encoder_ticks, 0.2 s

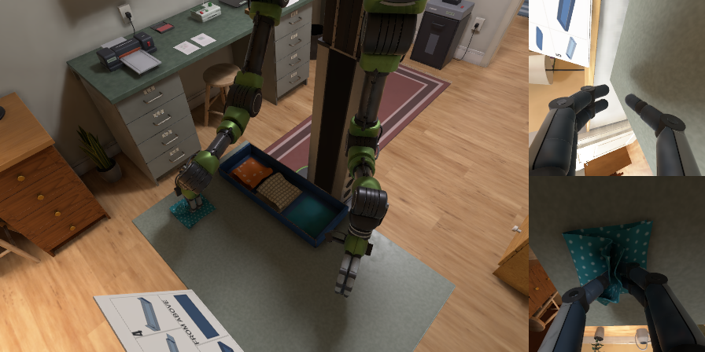R joints -25 39 53 -41 -106 -69, 650 -30 34, 7 -7 -99, 2 100 -7, 0, tips 0 -8 147, 12 5 148, -12 6 148. L joints 37 1 115 5 -91 -12, 534 534 121, 83 37 -42, -38 -17 -91, 22, tips 0 20 146, 12 -19 147, -12 -19 147. Torso joints 623. Base. Camera 848 657 950, -39 -51 -77, -74 67 -7
1767,2489,2655,1578,847,1259,0,0,-8,147,12,5,148,-12,6,148,2467,2056,3361,2102,1018,1912,22,0,20,146,12,-19,147,-12,-19,147,623,0,0,2048

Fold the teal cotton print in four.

1766,2488,2658,1576,845,1259,0,0,5,142,12,-5,144,-12,-5,144,2467,2056,3361,2102,1018,1912,23,0,21,146,12,-20,147,-12,-19,147,623,0,0,2048
